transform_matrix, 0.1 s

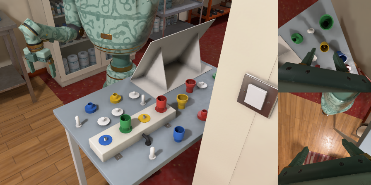R 332 -250 84, 0 0 -100, 0 100 0, 110. L 85 564 108, 1 0 -100, 95 32 1, 58. Base. Camera 1072 511 675, -75 -28 -60, -35 94 -1
right matrix: -1.000 0.000 0.000 0.332 0.000 1.000 0.000 -0.250 0.000 0.000 -1.000 0.084; gripper: 0.110
left matrix: -0.317 0.948 0.008 0.085 0.949 0.317 0.002 0.564 -0.001 0.008 -1.000 0.108; gripper: 0.058
base: 0.000 0.000 0.000

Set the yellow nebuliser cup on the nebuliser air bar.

left matrix: -0.317 0.949 0.000 0.086 0.949 0.317 -0.001 0.561 -0.001 -0.001 -1.000 0.094
